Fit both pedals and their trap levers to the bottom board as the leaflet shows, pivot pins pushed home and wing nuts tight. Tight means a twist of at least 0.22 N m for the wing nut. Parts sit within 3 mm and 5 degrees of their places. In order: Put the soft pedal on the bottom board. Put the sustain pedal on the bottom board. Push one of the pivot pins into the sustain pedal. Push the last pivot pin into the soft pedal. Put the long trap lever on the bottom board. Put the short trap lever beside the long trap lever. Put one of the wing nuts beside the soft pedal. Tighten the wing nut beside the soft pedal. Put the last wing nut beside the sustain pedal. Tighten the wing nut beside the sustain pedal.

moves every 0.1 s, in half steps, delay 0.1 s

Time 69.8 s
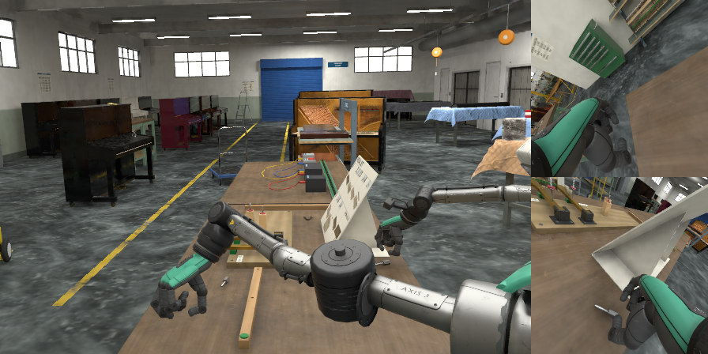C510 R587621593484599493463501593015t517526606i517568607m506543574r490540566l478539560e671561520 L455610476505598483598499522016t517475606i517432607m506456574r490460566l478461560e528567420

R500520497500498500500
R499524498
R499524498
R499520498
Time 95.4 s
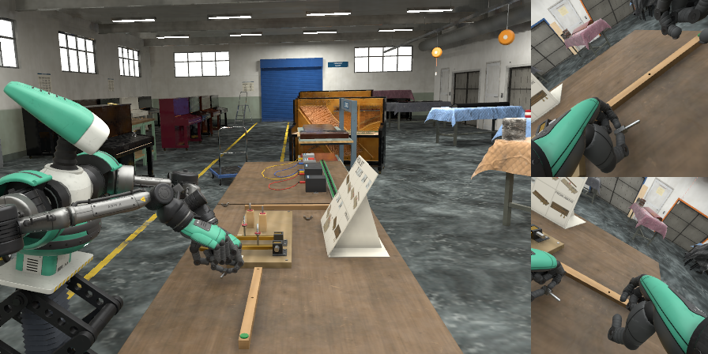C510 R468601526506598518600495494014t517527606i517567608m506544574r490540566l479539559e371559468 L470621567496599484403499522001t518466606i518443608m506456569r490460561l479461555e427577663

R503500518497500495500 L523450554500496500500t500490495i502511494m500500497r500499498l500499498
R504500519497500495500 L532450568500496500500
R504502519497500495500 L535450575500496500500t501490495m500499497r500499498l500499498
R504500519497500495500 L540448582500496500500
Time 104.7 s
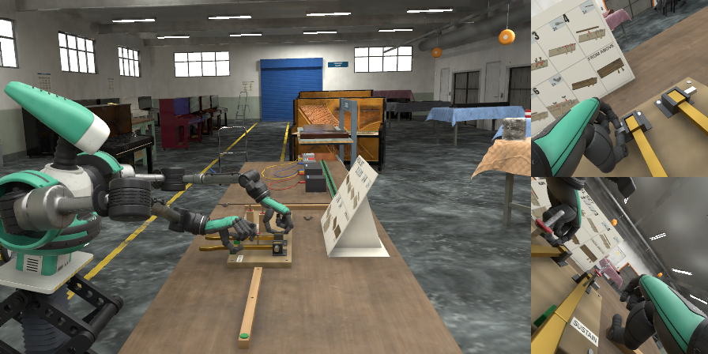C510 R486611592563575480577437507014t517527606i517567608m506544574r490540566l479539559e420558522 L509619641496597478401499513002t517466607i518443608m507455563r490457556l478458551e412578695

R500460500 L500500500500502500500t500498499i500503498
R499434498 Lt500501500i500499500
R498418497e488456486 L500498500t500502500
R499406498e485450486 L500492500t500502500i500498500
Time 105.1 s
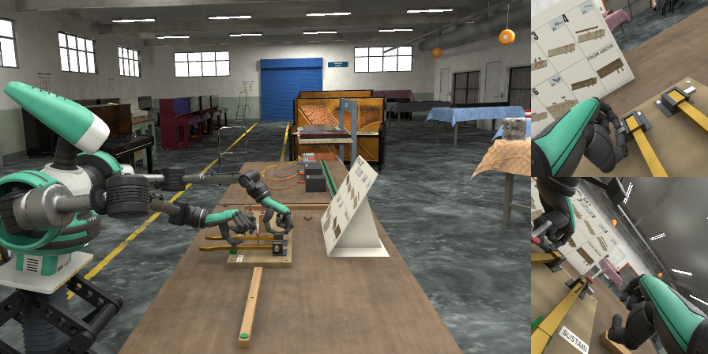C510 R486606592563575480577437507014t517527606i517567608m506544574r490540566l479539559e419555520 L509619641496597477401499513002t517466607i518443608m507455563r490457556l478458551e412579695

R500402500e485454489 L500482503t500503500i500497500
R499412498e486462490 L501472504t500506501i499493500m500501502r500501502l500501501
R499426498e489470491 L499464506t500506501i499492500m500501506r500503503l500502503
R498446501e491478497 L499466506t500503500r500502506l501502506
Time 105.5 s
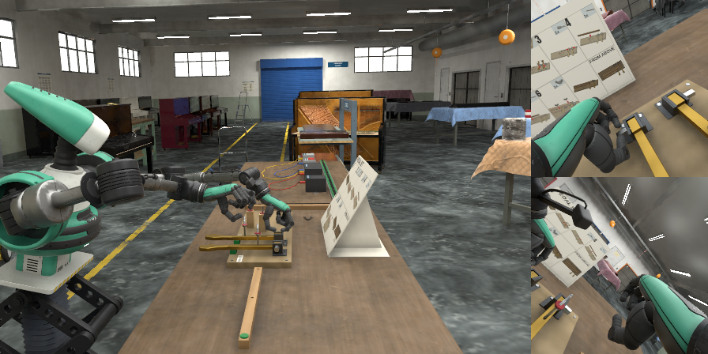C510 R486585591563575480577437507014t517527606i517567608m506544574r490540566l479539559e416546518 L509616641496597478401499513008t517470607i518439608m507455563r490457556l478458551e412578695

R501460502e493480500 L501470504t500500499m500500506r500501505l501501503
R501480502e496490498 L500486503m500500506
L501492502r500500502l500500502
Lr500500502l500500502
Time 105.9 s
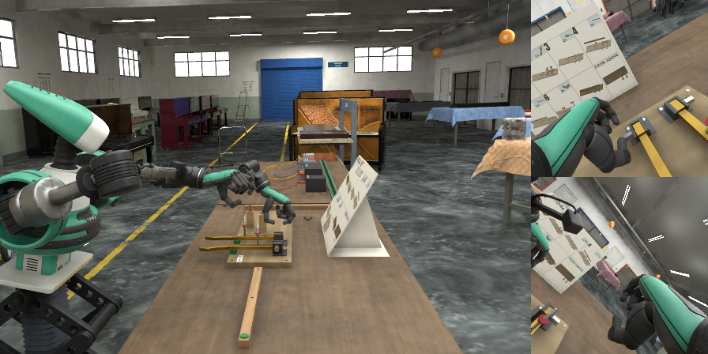C510 R486576592563575480577437507014t517527606i517567608m506544574r490540566l479539559e415542517 L509610642496597477401499513013t517473607i517433608m507456571r490459562l479460556e412575695

Lm500500501r500500502
Lr500500502l500500502
Lr500500502
B500502500
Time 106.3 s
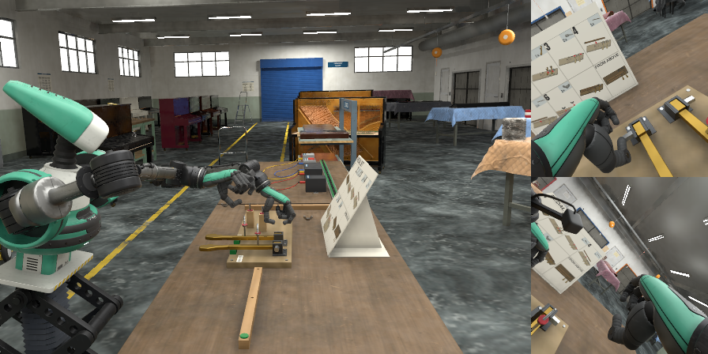C510 R486576592563575480577437507014t517527606i517567608m506544574r490540566l479539559e415542517 L509610642496597478401499513013t517473606i517433608m507456574r490460565l478460558e412575695

Ll501501501 B500506498
B500513496
L500500503 B501521493
R499500506 B501529491
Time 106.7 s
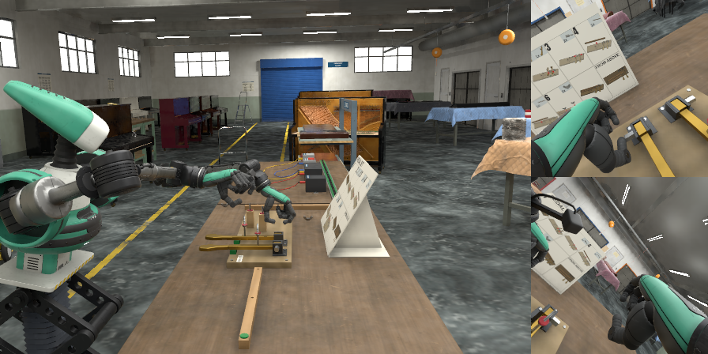C510 R486576593563575480577437506014t517527606i517567608m506544574r490540566l479539559e415542519 L510610643496597478401499514013t517473606i517433608m507456574r490460566l479461559e413575697

B501536489
B502542487
B502547485
B502552483
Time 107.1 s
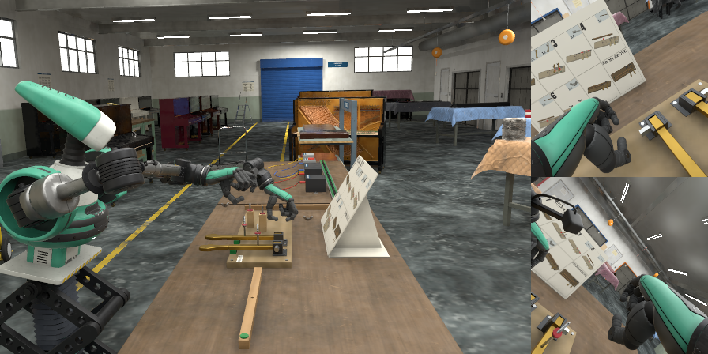C510 R487576601563575478577437504014t517527606i517567608m506544574r490540566l479539559e414542531 L512610651496597478401499516013t517473606i517433608m507456574r490460566l479461560e417575709

B502556482
B503560481
B503563480
B503566479
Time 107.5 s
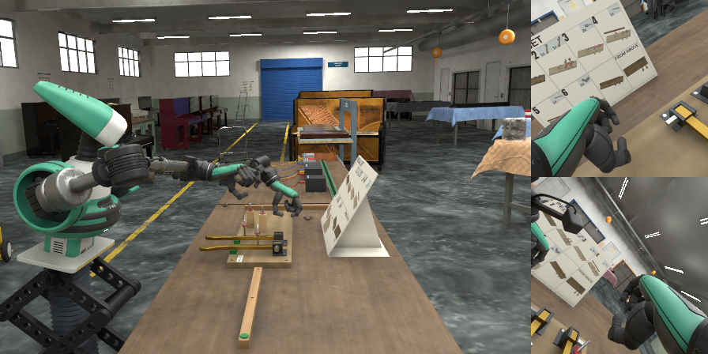C510 R490576618561575474577437500014t517527606i517567608m506544574r490540566l479539559e413542550 L518610666494597478402499522013t517473606i517433608m507456574r490460566l479461560e426575727

B503567478
B503567478
B503566479
B503565480
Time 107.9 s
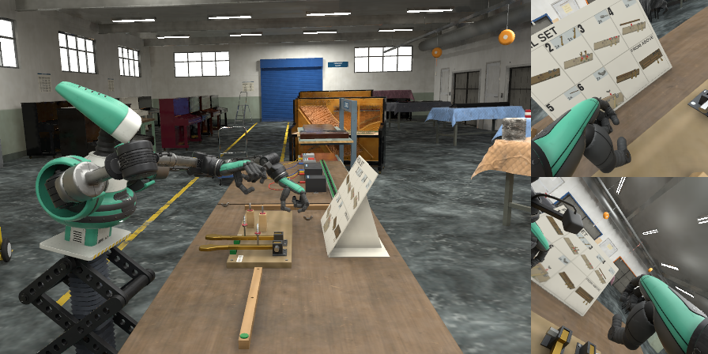C510 R495576636560575471577437495014t517527606i517567608m506544574r490540566l479539559e413542573 L525610682493597478404499528013t517473606i517433608m507456574r490460566l479461560e437575749

B503563480
B503560481
B503556482
B502551484
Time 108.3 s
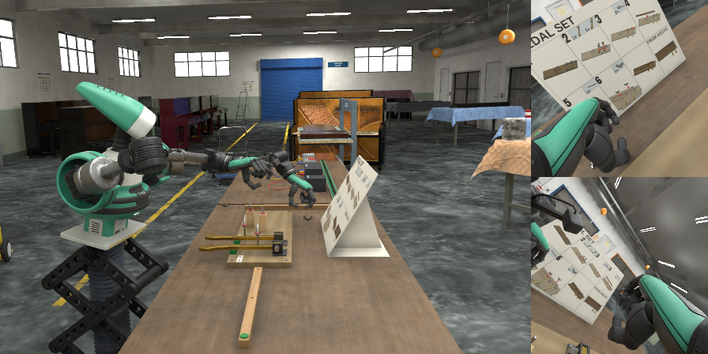C510 R499576651558575468577437491014t517527606i517567608m506544574r490540566l479539559e415542594 L533610695492597479406499533013t517473606i517433608m507456574r490460566l479461560e449575769

B502546485
B502540487
B501534489
B501527492
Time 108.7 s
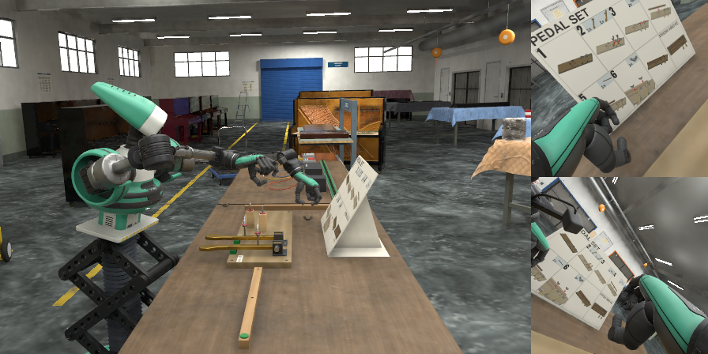C510 R505576665556575465576437487014t517527606i517567608m506544574r490540566l479539559e418542610 L540610708491597479407499538013t517473606i517433608m507456574r490460566l479461560e459575783

B501519494
B500512496
hold
hold
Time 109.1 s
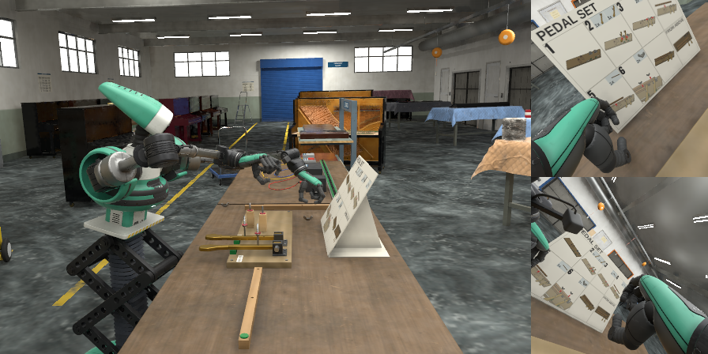C510 R507576671555575463576437486014t517527606i517567608m506544574r490540566l479539559e419542618 L543611713490597479408499540013t517473606i517433608m507456574r490460566l479461560e464575790

hold
hold
hold
hold
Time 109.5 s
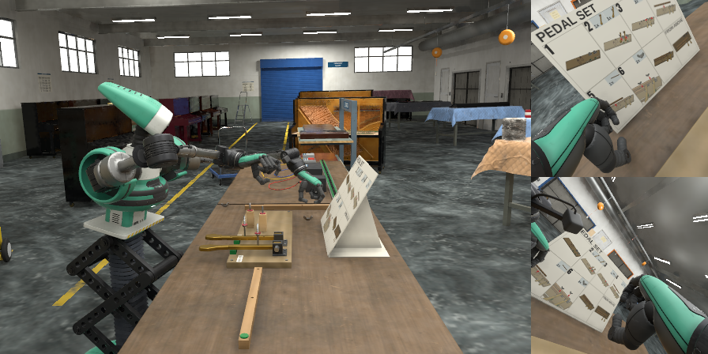C510 R507576670555575464576437486014t517527606i517567608m506544574r490540566l479539559e419542618 L543610712490597479408499540013t517473606i517433608m507456574r490460566l479461560e464575790

hold
hold
hold
Lt500503505i499495507m499500506
Lt500514514i500482515m499496523
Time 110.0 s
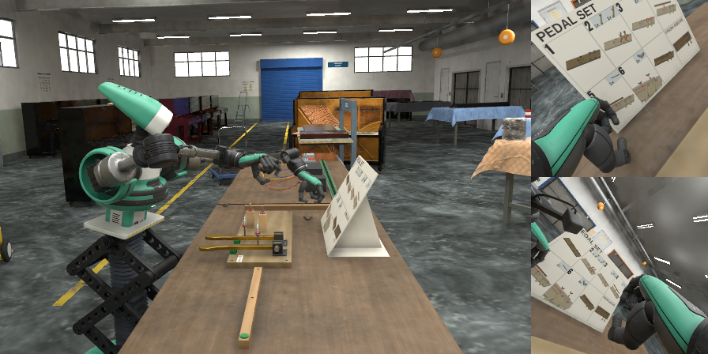C510 R507576671555575464576437486014t517527606i517567608m506544574r490540566l479539559e419542618 L543610712490597479408499540013t517473606i517433608m507456574r490460566l479461560e464575790

Lt499527518i502470516m498473544
Lt499532511i505469508m500449544
Lt499526503i505482502m500444527
Lt498514498i505494499m502465507
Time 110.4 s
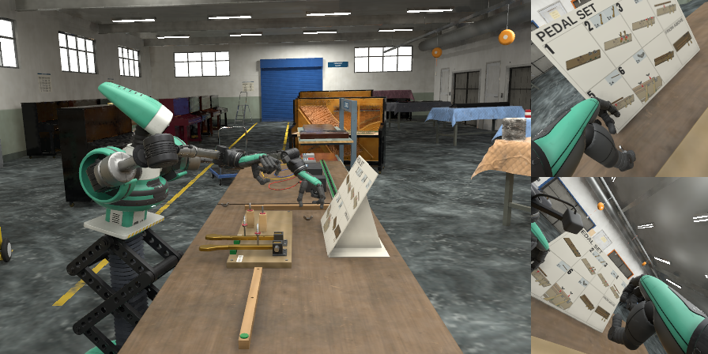C510 R507576671555575464576437486014t517527606i517567608m506544574r490540566l479539559e419542618 L543610713490597479408499540051t517492623i518408625m504444609r490460566l479461560e464575790

Li503497499m501482500
hold
Lt500497501i501499500m501500500
L500490503502506499500t500492501i500510501m500509500
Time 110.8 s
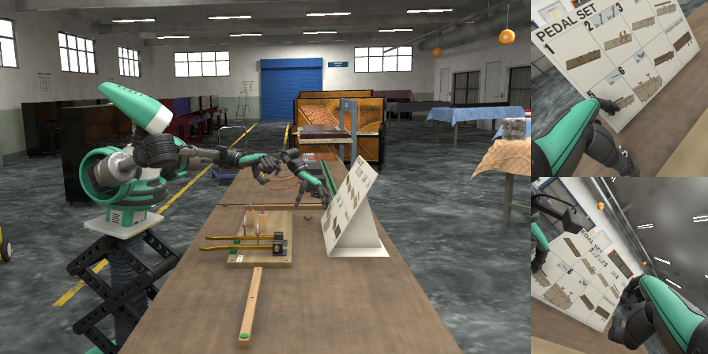C510 R507576671555575464576437486014t517527606i517567608m506544574r490540566l479539559e419542618 L543610713490597479408499540096t515512623i524395624m506395625r490460566l479461560e464575790

L499476508505514497500t500486501i500516501m500512500
L497466524509524496500t500486501m500512500
L495468542513536494500t500488500i500511500m500512500
L493478563515546490500t500487500i500512500m500512500
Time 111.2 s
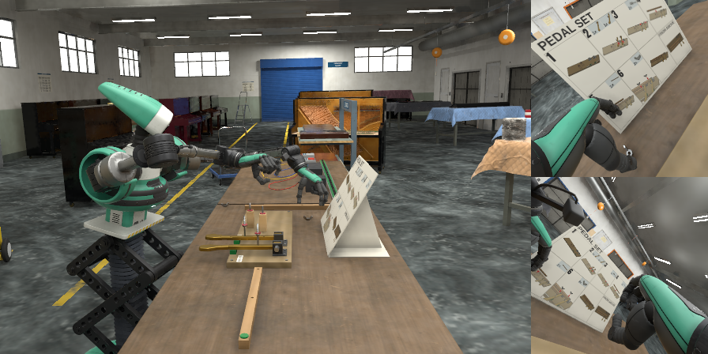C510 R507576671555575464576437486014t517527606i517567608m506544574r490540566l479539559e419542618 L543606715490598484412499548076t515499624i524409625m506406625r490460566l479461560e464574790

L490486580515554487500t500487500i500513500m500512500
L488494591516558484500t500488500i500512500m500512500
L489496596515560482500t500491500i500505500m500505500
L490502597512560482500t500498500i500504500m500505500
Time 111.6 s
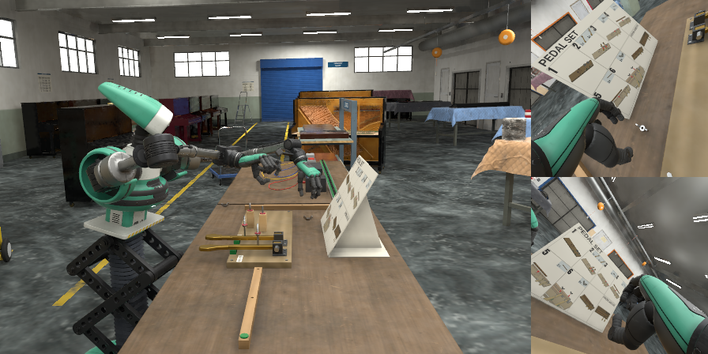C510 R507576671556575464576437486014t517527606i517567608m506544574r490540566l479539559e419542618 L541603731496600497435500576047t515484624i524424625m506421625r490460566l479461560e460573797

L489506596511560480500t500498500m500504500
L490510590508558480500i500503500m500503500
L490514583506556481500t501491498i500505499m500505498r500500498l500500498e479498527
L490520570505550482500t500498500i500501500m500501500r501500500l501500500
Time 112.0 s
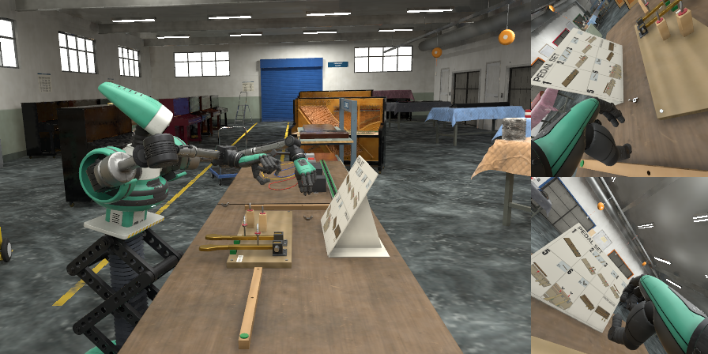C510 R507576671556575464576437486014t517527606i517567608m506544574r490540566l479539559e419542618 L540604751511599504473500596038t515480624i524428625m506427625r490460566l479461560e455574804

L494526558503542483500t500501500i500498500r500500501l500500501
L496530539502532489500m500498501r500500501l500500501
L496530522500522493500
L497522509499514496500
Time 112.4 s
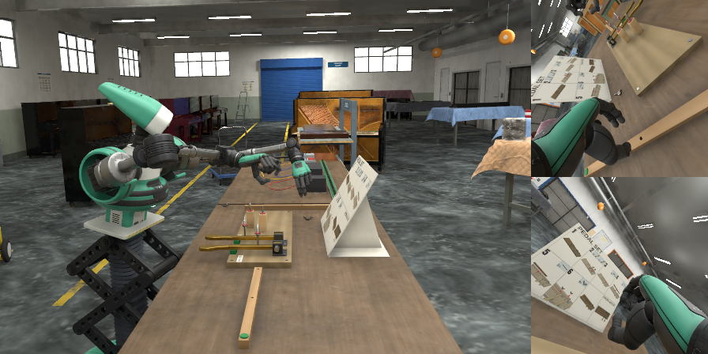C510 R507576671555575464576437486014t517527606i517567608m506544574r490540566l479539559e419542618 L539609763523597500503499600036t515479624i524428625m506428625r490460566l479461560e452574808

hold
hold
L500500500
L498508501
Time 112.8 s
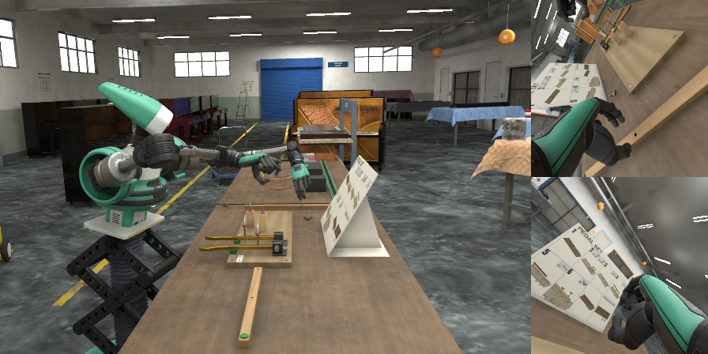C510 R507576671555575464576437486014t517527606i517567608m506544574r490540566l479539559e419542618 L539612764525597498510499600037t515479624i524427625m506427625r490460566l479461560e452575808

L500518503503498500500
L500528503
L498536501
L498536501
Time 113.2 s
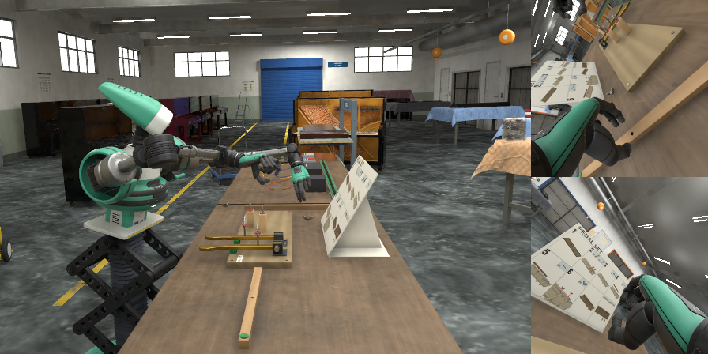C510 R507576671555575464576437486014t517527606i517567608m506544574r490540566l479539559e419542618 L539615764525597500509498600037t515479624i524427625m506427625r490460566l479461560e452576808

L498530501
L498522501
L500516500
hold
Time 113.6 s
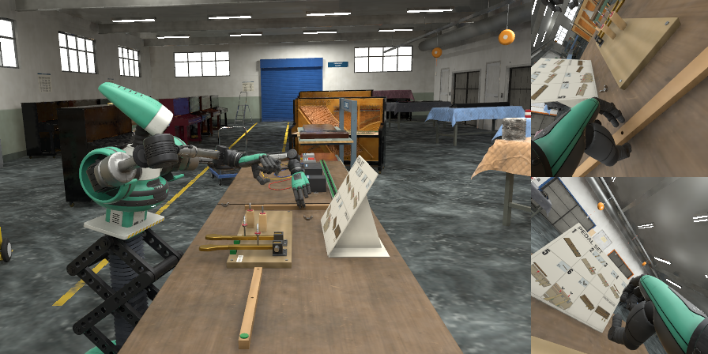C510 R507576671555575464576437486014t517527606i517567608m506544574r490540566l479539559e419542618 L538622764525597500509498600037t515479624i524427625m506427625r490460566l479461560e451578808

L499502498
hold
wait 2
Rt500498504i500504506m500500504
Rt500488513i500515515m500501519
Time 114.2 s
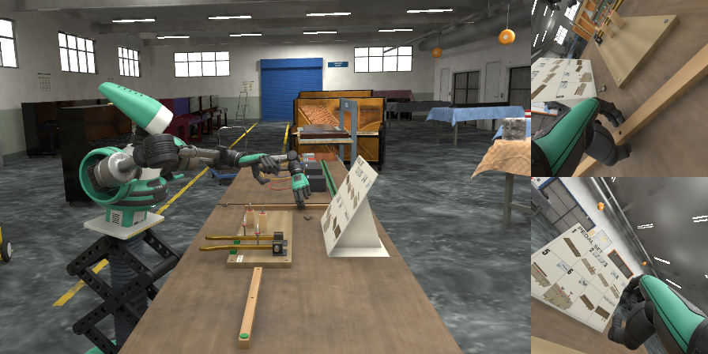C510 R507576671555575464576437486014t517527606i517567608m506544574r490540566l479539559e419542618 L538623764525597500509498600037t515479624i524427625m506427625r490460566l479461560e451579808

Rt500475518i502528517m499528544
Rt501468513i505531510m500554545
Rt498474504i505522502m501554529
Ri505510499m502536509
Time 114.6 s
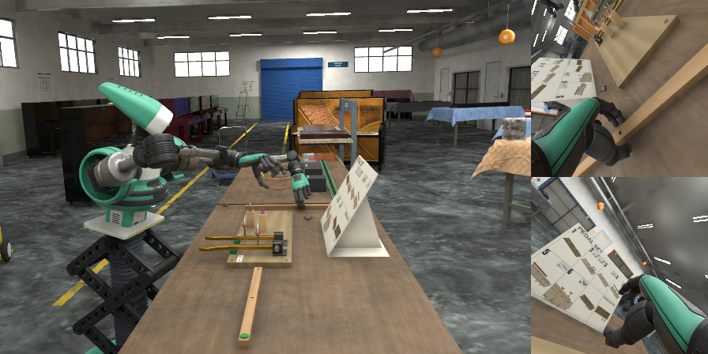C510 R507576671555575464576437486048t518509623i518590625m505554608r490540566l479539559e419542618 L538623764525597500509498600037t515479624i524427625m506427625r490460566l479461560e451579808

Rt497493498i503503499m501517500
hold
hold
R498500497501500502500t500510501i500492501m500494499 L500500500t500495500i500504500m500505500
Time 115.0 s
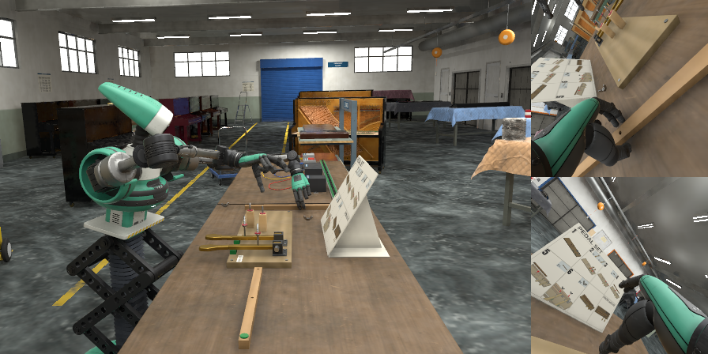C510 R507576671555575464576437486096t515488623i524605624m506605626r490540566l479539559e419542618 L538623764525597500509498600037t515479624i524427625m506427625r490460566l479461560e451579808

R497498492504498502500t500512501i500486501m500488500 L502502499497500500500
R496498488504498502500t500512501i500486501m500488500 Lt500495500i500504500m500505500
R495498486504498502500t500511500i500488500m500487500 Lt500496500i500504500m500505500
R495498486505498504500t500513500i500488500m500488500 Lt500496500i500504500m500505500
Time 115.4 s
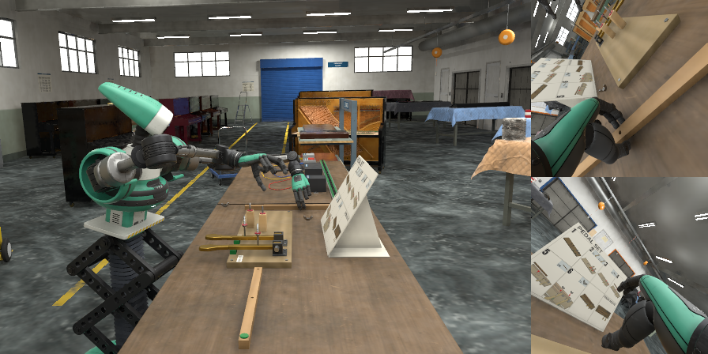C510 R507576670555576465577438485083t515498624i524595625m506597625r490540566l479539559e418543616 L539624764525597499509499600029t515475624i524430625m506431625r490460566l479461560e451579808

R496498483508496504500t500512500i500490500m500488500 Li500504500m500505500
R497496482508496504500t500505500i500499500m500498500 Lt500496500i500505500m500505500
R495496479508496504500i500499500m500499500 Lt500496500m500501500
R494496477509496506500t500501500i500499500m500499500 Lt500501500i500505500
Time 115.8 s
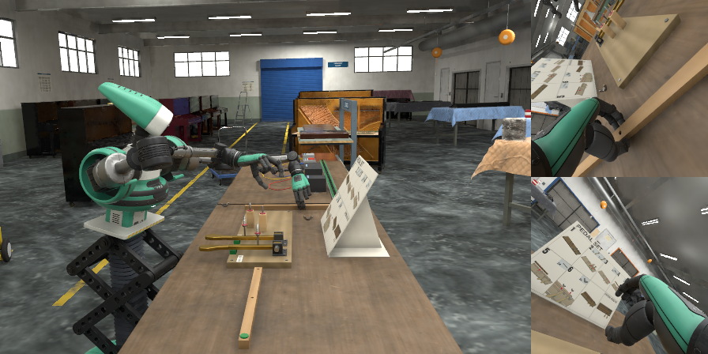C510 R506576666554579470579441484055t515512624i524581626m506582625r490540566l479539559e415543612 L539624764525597498509499600020t515471624i524436625m506436626r490460566l479461560e451579808

R493494476510496508500t500508500i500494500m500494500r500500499l500500499 Lt500494498i499503499m500505498
R494492475510496508500t500502500i500498500m500498500r500500501l500500501e472500471 Lt502481494i498508497m500511495r500500497l500500498
R495492472513494508500t500504500i500498500m500498500r499500500l500501500e472498473 L498498501t503469488i498513495m499516493l501500497
R494492470513494508500t500498500i500501500r500500501l500500501 L500490500t504467486i498515494m499516492r500500497
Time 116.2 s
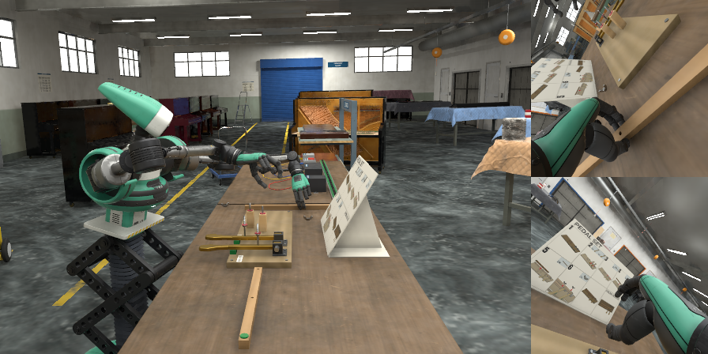C510 R505575661551583477582446483048t515516624i524578626m506580625r490540565l479539559e410544606 L539624764525597499509499600018t515471624i523438625m506438625r490460566l479461559e451579808

R490488468513494508500 L500480500m499517492r500500497l501499497
R489494466511494509500 L499472498r500500497
R492488464513492508500 L500458497i498515494r500500497l500500498
R493488461514492510500 L499448496r500500497l500500498
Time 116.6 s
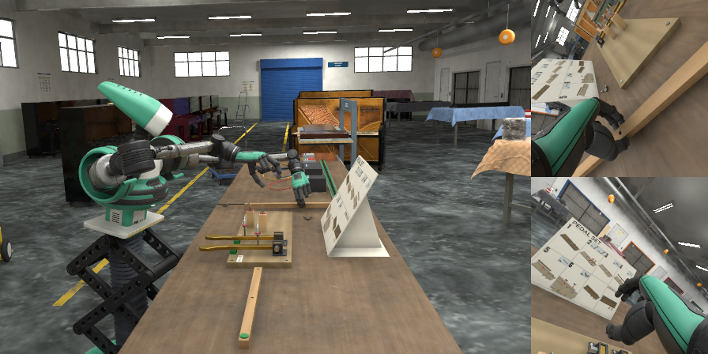C510 R503573655546588487586452482050t515514624i524579626m506579625r490540566l479539560e403545600 L539620764525597499509499600016t515469624i524438625m507438625r490460561l479460555e451578808

R490490461512494511500 L499440491
R489492464512494511500 L504436478r500499497l500499498
R489492464512494511500 L510436462
R491492460512494511500e470502485 L509440443500498500500
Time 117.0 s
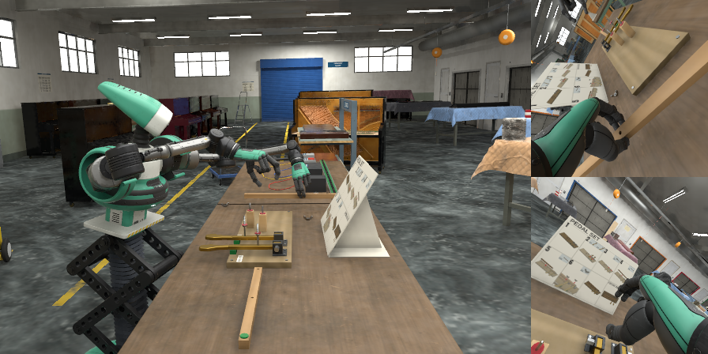C510 R501572648540592498590460482050t515514624i524579626m506579625r490540566l479539560e397547594 L539609762525597499509499600016t516469624i524438625m507438625r490460559l479460553e453575807

R493490461512494511500 L505442426500494500500r500499499l500499499
R492490464512494511500 L499450415500484500500e516482481
R492490464512494511500 L493456412500474500500
R492490464511492509500 L486466410500466500500r499499499l500499499
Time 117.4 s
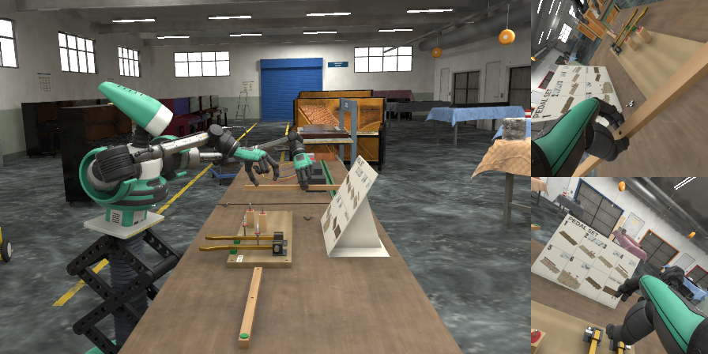C510 R499570641532594508594470483050t515514624i524579626m506579625r490540566l479539560e391548591 L540597748525597500503499600016t516469624i524438625m507438625r490458557l478459552e457572801

R492492464511494509500 L480470409499462498500
R492494464512494511500 L476478410499460498500
R493496466511494512500 L471480413500460500500
R493498469510494510500 L468482415500460500500
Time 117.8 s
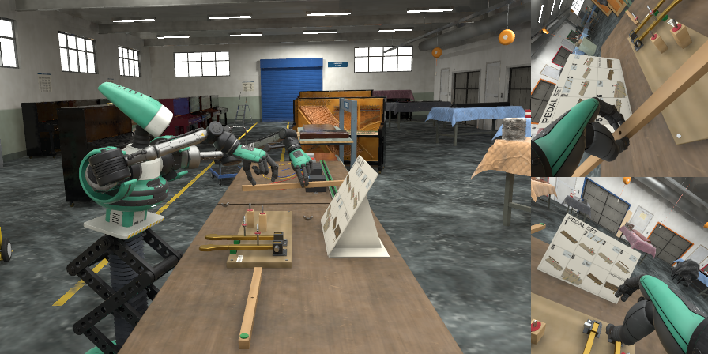C510 R497569634525595517596478485050t515514624i524579626m506579625r490540566l479539560e388550589 L537592729525597507477499597016t516469624i524438625m507438625r490458556l478458551e459570799

R491498470510494510500e491502494 L467484418499458498500
R492500471510494510500e493500497 L462486421499458498500e509490482
R493498473509496509500 L458488422498458501500e522482458
R494504475507496510500 L453492423500460503500
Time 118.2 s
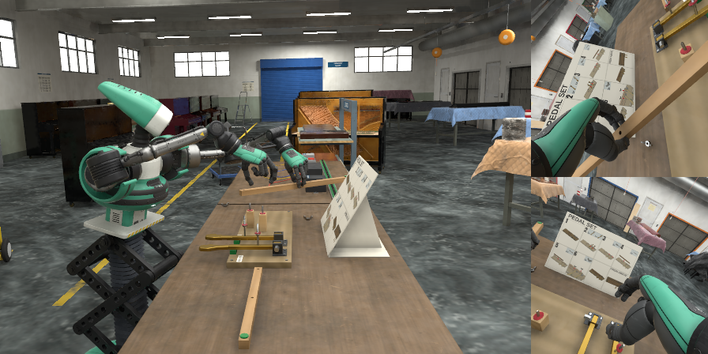C510 R496569628517596524598485488050t515514624i524579626m506579625r490540566l479539560e386550588 L531589714522597513453499588016t516469624i524438625m507438625r490458556l478458551e462567793

R497498478507496507500 L453486423500460500500
R496506481507496507500 L450492428500458500500
R495508482507496507500 L446494430500458500500
R494508485506496508500 L446496433500458500500
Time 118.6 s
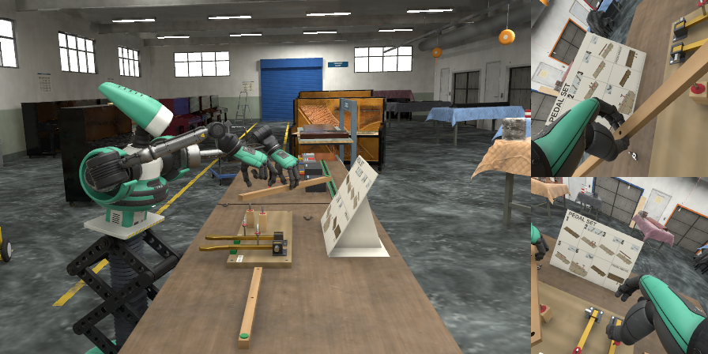C510 R495569623510595530599493491050t515514624i524579626m506579625r490540566l479539560e386551588 L520587697516597519427499568016t516469624i524438625m507438625r490458556l478458551e467564781

R495510486505496507500 L445496436500458500500e513478420
R498510490503498505500 L445496436500458500500
R499510491503498505500 L445496438500460500500
R499510496502498503500 L447502445500462500500
